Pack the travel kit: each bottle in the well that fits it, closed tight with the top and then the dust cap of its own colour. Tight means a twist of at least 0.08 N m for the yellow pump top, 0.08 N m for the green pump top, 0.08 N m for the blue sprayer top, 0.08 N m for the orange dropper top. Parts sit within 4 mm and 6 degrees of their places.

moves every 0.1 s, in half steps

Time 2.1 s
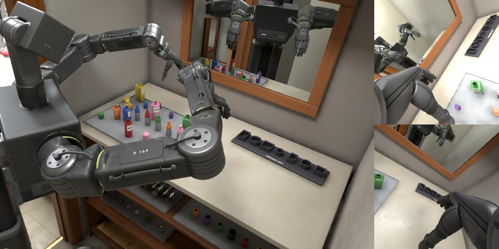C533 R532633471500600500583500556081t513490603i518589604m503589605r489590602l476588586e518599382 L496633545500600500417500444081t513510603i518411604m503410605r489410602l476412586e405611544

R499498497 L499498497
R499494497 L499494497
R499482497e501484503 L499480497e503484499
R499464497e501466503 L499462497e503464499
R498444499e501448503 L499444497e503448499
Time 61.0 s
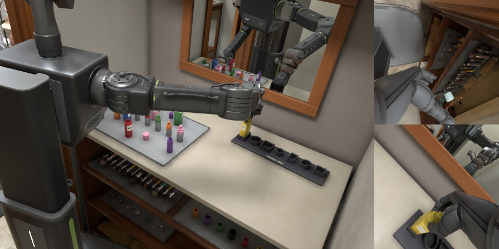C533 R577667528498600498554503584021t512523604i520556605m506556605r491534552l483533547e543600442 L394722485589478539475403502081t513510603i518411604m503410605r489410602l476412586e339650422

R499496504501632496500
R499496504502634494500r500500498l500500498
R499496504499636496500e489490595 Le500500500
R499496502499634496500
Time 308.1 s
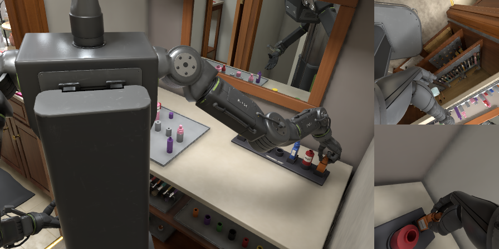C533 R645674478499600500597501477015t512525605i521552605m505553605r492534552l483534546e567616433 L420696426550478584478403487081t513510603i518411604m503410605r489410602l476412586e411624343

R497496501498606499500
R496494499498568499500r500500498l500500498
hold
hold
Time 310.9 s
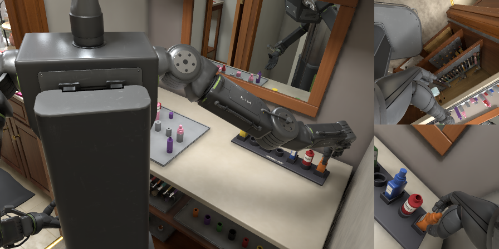C533 R645674478500600500551500586028t513519604i520560605m506559605r491534555l482533550e571610427 L420696426550478584478403487081t513510603i518411604m503410605r489410602l476412586e411624343

Rm500495500
Rt500504500i500496500m500495500
Rt500504500i500496500m500495500
Rm500495500
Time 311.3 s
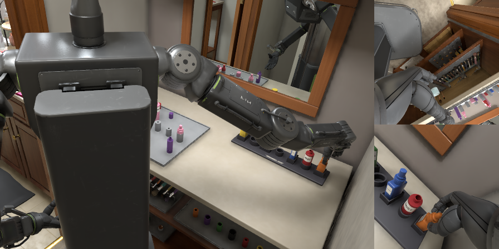C533 R645674478500600500551500586019t513523604i520555605m506554605r491534555l482533550e571610427 L420696426550478584478403487081t513510603i518411604m503410605r489410602l476412586e411624343

R498498499500506500500t500499500i500496500m499500500
R498498499498538499500i500496500
R496500499498572499500t500505499i499500500m500497499
R496500501500602500500t501512497i499498499m500494498r500500498l500500498e490510459
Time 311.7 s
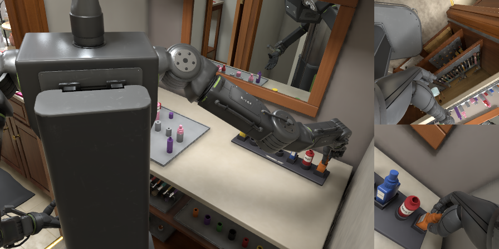C533 R645674478499600498570502572018t512523604i520553605m505553605r491534555l482533550e570610423 L420696426550478584478403487081t513510603i518411604m503410605r489410602l476412586e411624343

R495500503503616499500t502517495i499495498m500492497
R498498506503622497500t502516495i499493497m500491496r500500497l501500498
R500498506501626496500l501501498
R501498504501626496500r500500498
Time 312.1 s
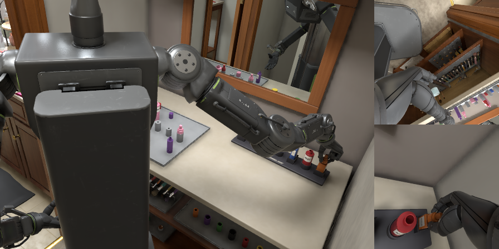C533 R645675478499600500599501513016t513525604i520553604m506553605r491534552l482534547e568614423 L420696426550478584478403487081t513510603i518411604m503410605r489410602l476412586e411624343

R501496504501626498500r500500498l500500498
R499498502498626499500r500500498l500500498
R499498502498622499500
R498496499498590499500i499494499m499491497r500501498l500500498
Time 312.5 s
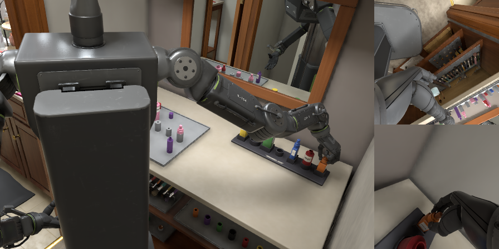C533 R645675479500600501585501447016t512525604i520553604m506553605r491534550l482534545e568615441 L420696426550478584478403487081t513510603i518411604m503410605r489410602l476412586e411624343

R496496499498552499500
hold
Ri499493498r500501498l500501499
hold
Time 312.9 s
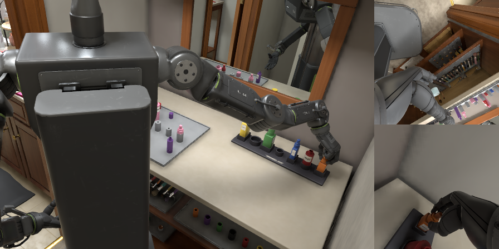C533 R645674478500600500576500435015t512525604i520553605m505552605r491535548l482534543e568612449 L420696426550478584478403487081t513510603i518411604m503410605r489410602l476412586e411624343

hold
hold
R497498501500494500500t502512497i499495498m500493497r500501499
R498496499500482500500t501505499i499498499m500497499r500501500
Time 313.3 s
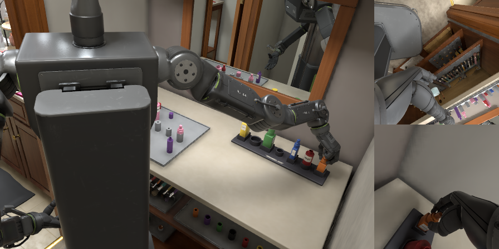C533 R645674479500600500577500436016t513524604i520553605m505552605r492536547l481535543e568612449 L420696426550478584478403487081t513510603i518411604m503410605r489410602l476412586e411624343

R498498499500450500500t500499500i500501500m500501500r500499500
R498496499500418500500i500501500r500499500e505518397
R498496499500394500500t499499500i500502500m500502500
R499496497500384500500t499498500i500502500m500503500
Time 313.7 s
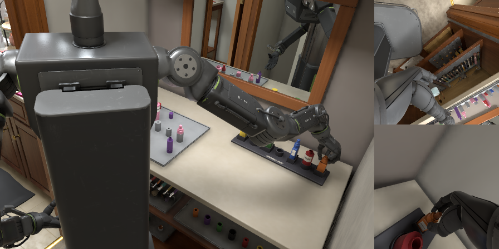C533 R645674479499600499597500475020t513522604i520555605m505554606r492535547l481535543e568615436 L420696426550478584478403487081t513510603i518411604m503410605r489410602l476412586e411624343

R498498499502380501500t499495500i500505500m500507500r500500501l500500501
R498498499502380501500t500495500i500505500l501498502
R497498501502380501500r500499505l501498503
R498496499503382499500t500499500r500499504l501498503
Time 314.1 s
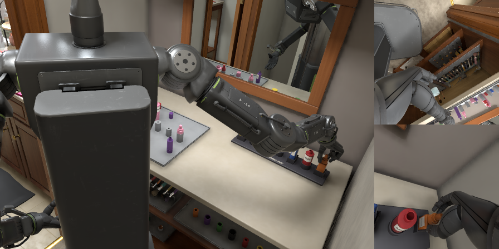C533 R645675479498600498591502541031t512518604i520560605m505561606r492534551l482533546e569613423 L420696426550478583478403487081t513510603i518411604m503410605r489410602l476412586e411624343

R498496499503382499500l500500504
R500494500504388499500r500500502
R499494502505418497500l500500502
Rr500500502
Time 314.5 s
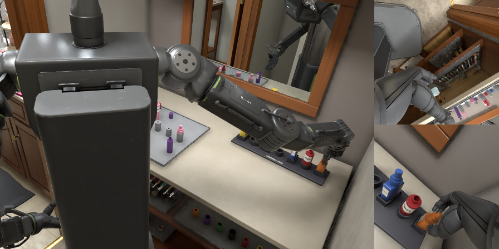C533 R645674478499600499555501584031t512518604i520561605m505561606r492534553l482533549e571610426 L420696426550478584478403487081t513510603i518411604m503410605r489410602l476412586e411624343

Rr500500502l500500501
hold
Rr500500501
Rr500500501
Rt500505500i500496500m500494499
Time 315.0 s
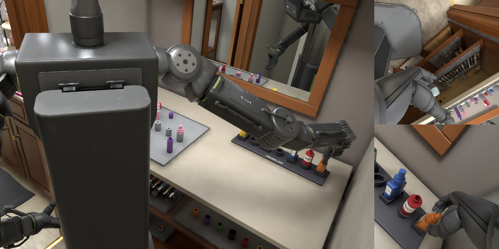C533 R645674478500600500552500586031t512518604i520561605m505561606r492534555l482533550e571610427 L420696426550478584478403487081t513510603i518411604m503410605r489410602l476412586e411624343

hold
Ri500496500m500495500
Rt500504500i500496500m500496500
Rt500504500i500496500m500496500
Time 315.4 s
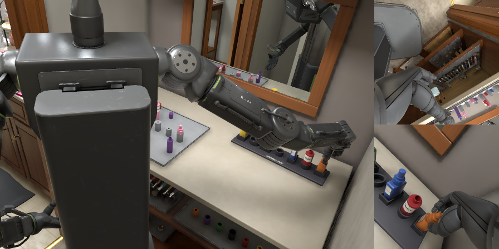C533 R645674479500600500552500586020t512523604i520556605m505555605r492534556l482533550e571610427 L420696426550478584478403487081t513510603i518411604m503410605r489410602l476412586e411624343

Rt500504500i500495500m500495500
R498498499498520499500t500499500i500495500m500501500
R498500499497554501500t501505499i499499500m500498499
R496502501499588502500t501513497i499497499m500496498r500500498l501500499e488512458
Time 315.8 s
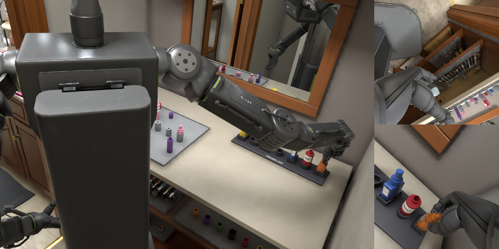C533 R645674478500600499560501580018t512522605i521552606m505553605r492534556l482533550e571610424 L420696426550478584478403487081t513510603i518411604m503410605r489410602l476412586e411624343

R495502503500610500500t502519494i498495498m500493497l501500498
R495500503503620499500i499493498m500492497r500500497
R499498504501624496500t502515495i499492497l501500498
R499498504501626496500r500500498l500500498
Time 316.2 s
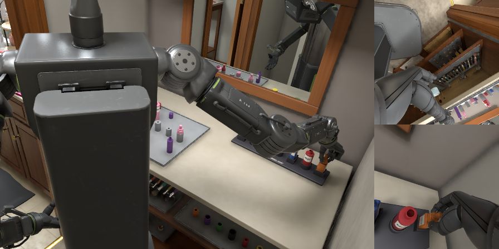C533 R645674478498600500595502530015t512526604i521553605m505553605r492534553l483533548e568613422 L420696425550478583478403487081t513510603i518411604m503410605r489410602l476412586e411624343

R499498502499626496500i498492497r500500498l500500498e499512582
R499498502499626497500t503515495i498493498r500500498l500500498
R499500502498626499500
R497498501498608499500r500500498l500501498
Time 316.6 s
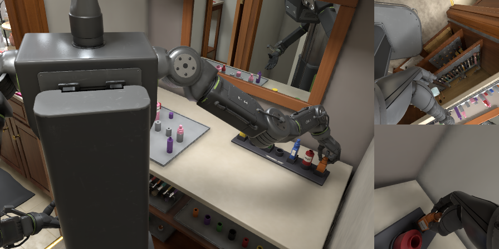C533 R645674478500600501592501461015t512525604i520553605m505553605r492534550l482533545e568615437 L420696426550478584478403487081t513510603i518411604m503410605r489410602l476412586e411624343

R497498501498572499500
R496498499
Rr500501499l500501499
hold
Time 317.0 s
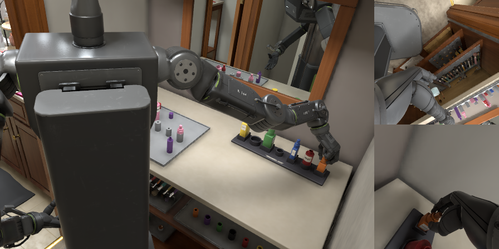C533 R645674479500600500576500435015t512525604i520553605m505553605r492534549l482534544e568612448 L420696426550478584478403487081t513510603i518411604m503410605r489410602l476412586e411624343

hold
Rr499501499
hold
R497498501500496500500t501509498i499496499m500496499
R497498501500490500500t500501500i500499500m500499500r501499501
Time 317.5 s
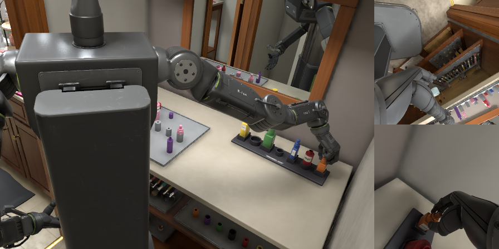C533 R645674478500600500576500435016t512525604i520553605m505553605r491535548l482535543e568612448 L420696426550478584478403487081t513510603i518411604m503410605r489410602l476412586e411624343

R497500501500470500500t500499500i500501500m500501500
R497500501500438500500t500499500i500502500m500502500
R498500499500408500500t500498500i500502500m500502500
R499498497500388500500t500498500i500503500m500503500
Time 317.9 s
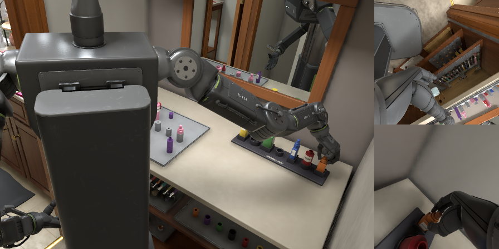C533 R645675479500600500591500458020t512523605i520556605m505555605r492534549l482535543e568615439 L420696426550478584478403487081t513510603i518411604m503410605r489410602l476412586e411624343

R499496497500382500500t500495500i500505500m500506500r500500502l500499502
R499496497500380500500r499500503l500499503e505484411
R498496499502380501500r499499503l500499502
R498498499502380501500r500499503l500499504
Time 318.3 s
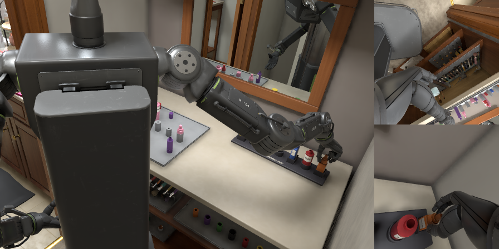C533 R645675479499600499597502523030t512518605i520560606m505561605r492534551l482534546e569613424 L420696426550478583478403487081t513510603i518411604m503410605r489410602l476412586e411624343

R498498499503380499500r500500502
R503496499503382499500r500500502l501500503
R502494501505398497500
R501492504505432497500r500500502
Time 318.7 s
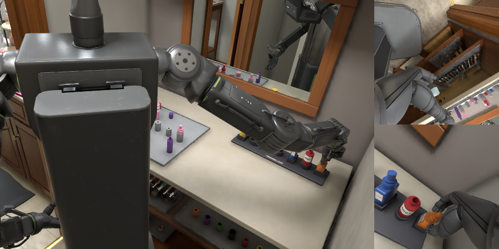C533 R645675478499600498563502578031t512518604i520561606m505561605r492533554l482533549e571610424 L420696425550478583478403487081t513510603i518411604m503410605r489410602l476412586e411624343

Rl500500501
hold
hold
hold
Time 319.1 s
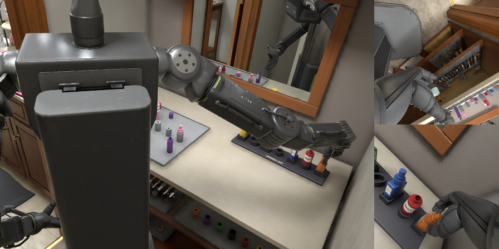C533 R645674479500600500551500586031t512518604i520561606m505561605r492533555l482533550e571610427 L420696426550478584478403487081t513510603i518411604m503410605r489410602l476412586e411624343

Rt500502500i500497500m500497500
Rt500505500i500494500m500495500
Rt500505500m500495500
Rt500505500i500494500m500494500
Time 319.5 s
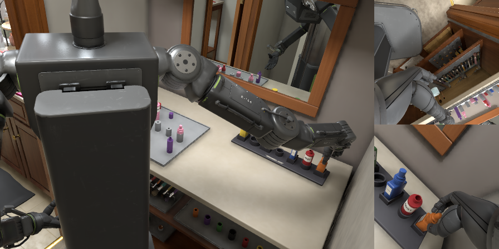C533 R645674479500600500551500586022t512522605i520556606m505557605r492533555l482533550e571610427 L420696426550478584478403487081t513510603i518411604m503410605r489410602l476412586e411624343

Rt500504500i500494500m500494500
Rt500502500i500496500m500494500
R498498499500504500500m500499499
R496500499500536500500t501510497i499496498m500497498r500501499l500500499
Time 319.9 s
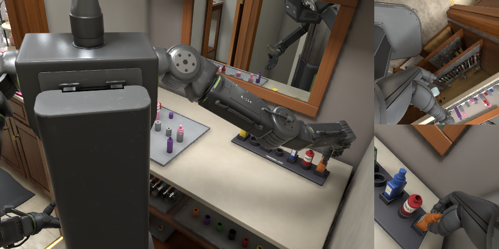C533 R645674479500600500551500586018t512522605i521552606m505552606r492533555l482533550e571610427 L420696426550478584478403487081t513510603i518411604m503410605r489410602l476412586e411624343

R496502499497572501500t502517495i498493497m500495497r500500498l500500498e488510458
R494500500500604500500t502518494i498492497m500493497r500500497
R495500503501618498500i498491497l501500498
R497498503501624496500m499492497r500500498l501500498
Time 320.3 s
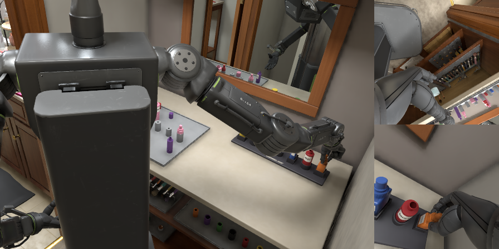C533 R645675478498600499585502553015t512525604i520552605m506553605r492533553l482533548e569611421 L420696425550478584478403487081t513510603i518411604m503410605r489410602l476412586e411624343

R499500504501624496500t503515495r500500498
R499498504501626496500r500500498l500500498e495518570
R499498502501626498500
R499500502498626499500r500500498l500500498
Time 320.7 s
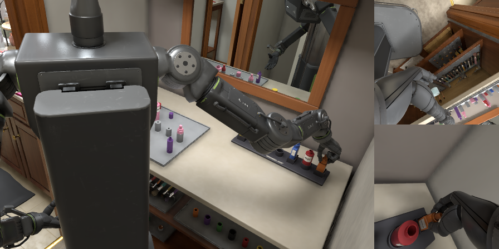C533 R645675478499600501599501487015t512524604i520552605m505552605r492533550l482533546e568615430 L420696426550478584478403487081t513510603i518411604m503410605r489410602l476412586e411624343

R499498502498622499500
R497496501498590499500
R496496499498552499500t503516495r500501499l500501499
hold
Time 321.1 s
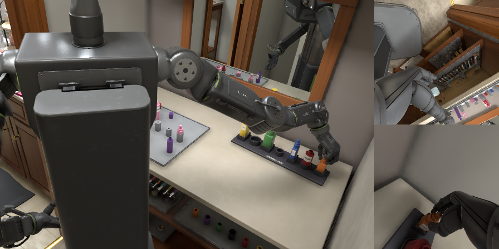C533 R645675479500600501578500437015t512524604i520552605m505552605r492534549l482533544e568612447 L420696426550478584478403488081t513510603i518411604m503410605r489410602l476412586e411624343

hold
hold
Rr499501499l500501499
hold
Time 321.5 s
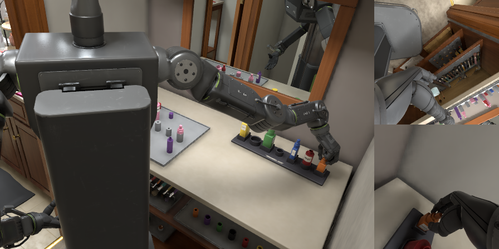C533 R645675478500600500576500435015t512524604i520552605m505552605r492534548l482534544e568612448 L420696426550478584478403487081t513510603i518411604m503410605r489410602l476412586e411624343

Rt502513497i499493498m500495498
R498498499500494500500t501505499i500497499m500498499r501500500
R498498499500484500500t500499500i500501500m500501500r501499501l500499501
R498498499500454500500t500499500m500501500
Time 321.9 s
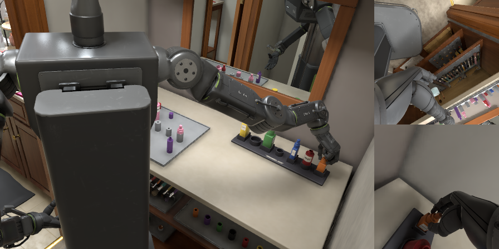C533 R645675478500600500579500439018t512523604i520553605m505553605r492534548l482535544e568612447 L420696426550478584478403487081t513510603i518411604m503410605r489410602l476412586e411624343

R496498499500422500500t500499500i499502500m500502500
R497498497500396500500t500498500i500502500m500502500e504512382
R495498496500384500500t500495500i500506500m500506500r500500501
R497498497500380500500i500506500m500506500r500500502l500500502
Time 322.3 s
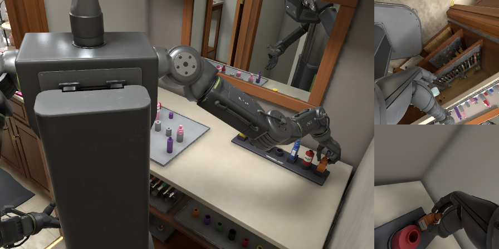C533 R645675478499600499599501490026t512519604i520558605m505557605r492534549l482534544e568615431 L420696426550478584478403487081t513510603i518411604m503410605r489410602l476412586e411624343

R496498499502380501500t501498500r499501504l500500503
R496498501502380501500r499500503l500499502
R497496501502380501500l500500501
R500496500503382499500r500500502l500500501
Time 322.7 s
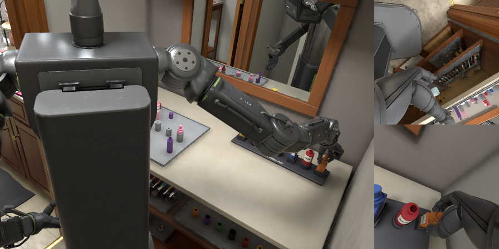C533 R644675478498600498584503555030t513518604i520561605m505560605r491534552l481534547e569611421 L420696426550478583478403487081t513510603i518411604m503410605r489410602l476412586e411624343

R504494499503386497500r500500502
R504496501505416497500l500500501
R501494504505450497500r500500502l500500501
hold
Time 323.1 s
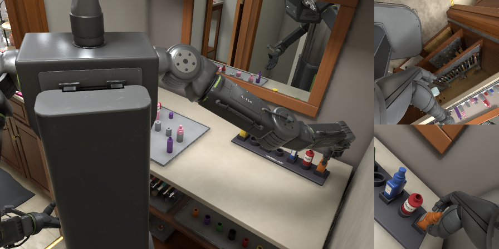C533 R645675478500600499553501585030t513518604i520561605m505560605r492534554l481534548e571610426 L420696426550478584478403487081t513510603i518411604m503410605r489410602l476412586e411624343

Rl501499502
hold
hold
Rt500505500i500494500m501495500
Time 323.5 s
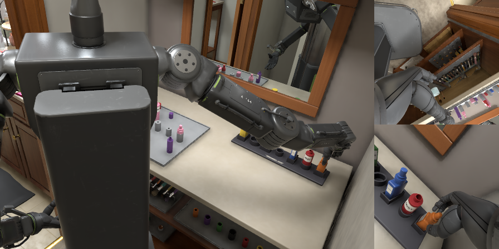C533 R645674478500600500551500586030t513518604i520561605m505560605r492534555l482533550e571610427 L420696426550478584478403487081t513510603i518411604m503410605r489410602l476412586e411624343

hold
Ri500494500m500495500
Rt500504500i500494500m500495500
Rt500504500i500494500m500495500
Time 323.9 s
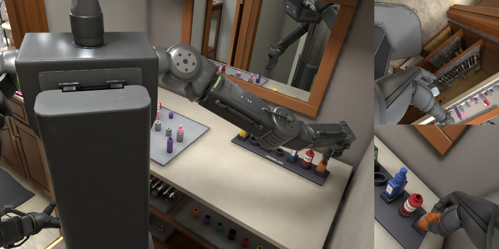C533 R645674478500600500551500586019t513523605i520554606m505554605r492534555l482533550e571610427 L420696426550478584478403487081t513510603i518411604m503410605r489410602l476412586e411624343

Rt500499500i500499500m500495500
R498500499500518500500t500507498i499496498m500498498
R496500499497552501500t501516495i499493497m499495497r500500497l500500498
R496500501500586500500t502520494i499491497m499494497l501500498e494502452
